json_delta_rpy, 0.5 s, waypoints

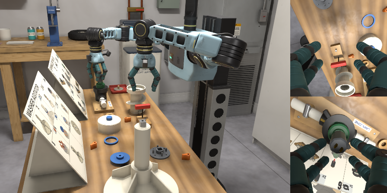R 511 -109 154, 0 0 -100, -48 88 0, 39, tips 19 -28 130, 19 27 131, -19 27 131, -19 -26 130. L 370 300 229, 0 -1 -100, 97 -25 0, 59, tips 19 38 131, 19 -38 131, -19 -38 131, -19 38 131. Base. Camera 636 1230 568, -26 -89 -37, -96 27 2

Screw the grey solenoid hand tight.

{"right": {"position": {"x": -13.7, "y": 9.6, "z": 0.2}, "rotation": {"roll": 0.0, "pitch": 0.2, "yaw": 51.5}, "grip": 0.34, "thumb": {"thumb_x": 0.0, "thumb_y": 1.0, "thumb_z": 1.0}, "index": {"index_x": 0.0, "index_y": -1.1, "index_z": 0.0}, "middle": {"middle_x": 0.0, "middle_y": -0.7, "middle_z": -0.1}, "ring": {"ring_x": 0.0, "ring_y": -1.0, "ring_z": 1.0}}, "left": {"position": {"x": -0.1, "y": -0.3, "z": -0.1}, "thumb": {"thumb_x": 0.0, "thumb_y": -0.1, "thumb_z": 0.0}, "index": {"index_x": 0.0, "index_y": 0.3, "index_z": 0.0}, "middle": {"middle_x": 0.0, "middle_y": 0.3, "middle_z": 0.0}, "ring": {"ring_x": 0.0, "ring_y": -0.3, "ring_z": 0.0}}, "base": {"forward": 0.0, "left": 0.1, "turn_left": 0.0}}
